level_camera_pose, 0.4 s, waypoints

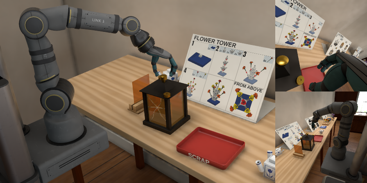R 45 527 1169, 0 100 0, 99 0 -11, 38, tips 13 14 105, 20 64 106, 5 65 105. Base. Camera 793, -4 45 89, 100 10 0
R511632542500600500599500489038t500500500i500500500m500500500 B500500500

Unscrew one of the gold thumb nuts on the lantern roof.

R512646543500600500599500489038t500502500i500499500m500499500
